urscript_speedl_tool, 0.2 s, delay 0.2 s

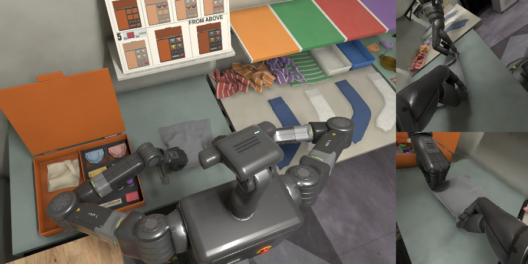R 147 1080 522, -22 94 -26, -77 0 64, 0, tips 15 42 126, 19 53 126, 6 45 63, -10 43 56, -22 42 51. L -6 1085 468, 3 100 2, -89 3 -45, 0, tips 15 -37 123, 17 -51 124, 7 -45 63, -10 -43 56, -22 -42 51. Base. Camera 1901, 6 86 51, 100 -7 0

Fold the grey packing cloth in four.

speedl(in_tool([0.000, 0.000, 0.000, 0.00, 0.00, 0.00]), a=5) # right
rq_move(184) # right
set_thumb([-0.001, -0.044, -0.004]) # right
set_index([-0.001, 0.042, -0.005]) # right
set_middle([0.000, 0.004, 0.009]) # right
set_ring([0.001, -0.008, 0.019]) # right
set_little([-0.003, -0.002, 0.008]) # right
speedl(in_tool([-0.001, 0.035, -0.002, 0.00, 0.00, 0.00]), a=5) # left
rq_move(170) # left
set_thumb([0.001, 0.032, -0.001]) # left
set_index([-0.001, -0.053, -0.002]) # left
set_middle([-0.005, 0.002, 0.018]) # left
set_ring([0.000, 0.000, 0.000]) # left
set_little([-0.003, 0.005, 0.008]) # left
set_base([0.000, 0.000, 0.00])
